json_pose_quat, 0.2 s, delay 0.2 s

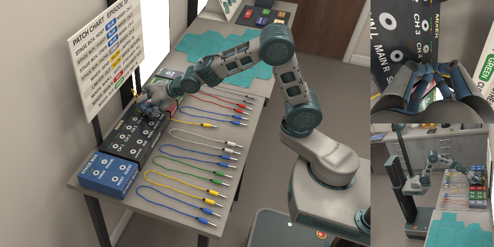R 762 -14 937, 74 -2 -67, 47 -70 54, 7, tips 0 -11 156, 15 0 157, 0 15 157, -10 0 155. Base. Camera 286 845 1758, 24 -69 -68, -94 -35 2
{"arm": {"position": [0.762, -0.014, 0.937], "rotation": [0.164, 0.844, 0.350, 0.373], "gripper": 0.007, "thumb": [0.000, -0.011, 0.156], "index": [0.015, 0.000, 0.157], "middle": [0.000, 0.015, 0.157], "ring": [-0.010, 0.000, 0.155]}, "base": [0.000, 0.000, 0.000]}

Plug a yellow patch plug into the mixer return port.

{"arm": {"position": [0.762, -0.014, 0.942], "gripper": 0.000, "thumb": [0.000, -0.005, 0.152], "index": [0.000, 0.000, 0.149], "middle": [0.000, 0.000, 0.149], "ring": [0.000, 0.000, 0.149]}}
